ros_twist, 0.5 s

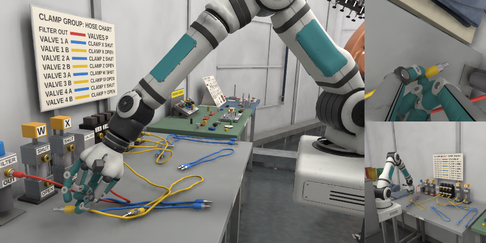R 612 380 71, 36 43 -83, 87 -47 14, 15, tips 0 -14 149, -20 7 93, 16 21 146, -5 2 148, 12 4 124. Base. Camera 159 806 393, 40 -89 -22, -91 -41 1

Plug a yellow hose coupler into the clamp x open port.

twist: {linear: {x: 0.006, y: -0.027, z: 0.042}, angular: {x: 0.03, y: -0.07, z: -0.12}}
gripper: {position: 0.000}
thumb: {thumb_x: 0.000, thumb_y: 0.000, thumb_z: 0.000}
index: {index_x: 0.000, index_y: 0.000, index_z: 0.000}
middle: {middle_x: 0.000, middle_y: 0.000, middle_z: 0.000}
ring: {ring_x: 0.000, ring_y: -0.002, ring_z: 0.001}
little: {little_x: 0.000, little_y: 0.000, little_z: 0.000}
cmd_vel: {linear: {x: 0.000, y: 0.000}, angular: {z: 0.000}}
